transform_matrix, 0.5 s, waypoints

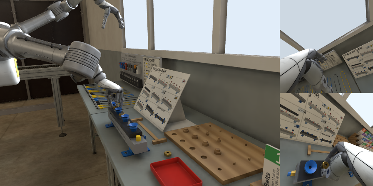R 521 -309 96, 0 1 -100, 70 -71 -1, 12, tips 15 31 134, 17 70 136, 7 49 67, -12 46 60. L 675 -29 505, 0 0 -100, -100 0 0, 104, tips 9 10 133, 25 -112 135, 6 -113 135, -11 -113 131. Camera 86 -1242 415, 51 82 -24, 84 -54 -5
right matrix: 0.713 0.701 -0.002 0.521 0.701 -0.713 0.007 -0.309 0.004 -0.006 -1.000 0.096; gripper: 0.012; thumb: 0.015 0.031 0.134; index: 0.017 0.070 0.136; middle: 0.007 0.049 0.067; ring: -0.012 0.046 0.060
left matrix: 0.000 -1.000 -0.002 0.675 -1.000 0.000 0.002 -0.029 -0.002 0.002 -1.000 0.505; gripper: 0.104; thumb: 0.009 0.010 0.133; index: 0.025 -0.112 0.135; middle: 0.006 -0.113 0.135; ring: -0.011 -0.113 0.131

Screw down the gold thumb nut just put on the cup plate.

right matrix: 0.880 0.475 -0.008 0.520 0.475 -0.880 -0.004 -0.308 -0.008 0.000 -1.000 0.097; gripper: 0.000; thumb: 0.016 0.041 0.132; index: 0.018 0.058 0.132
left matrix: 0.001 -1.000 -0.002 0.674 -1.000 -0.001 0.001 -0.030 -0.001 0.002 -1.000 0.506
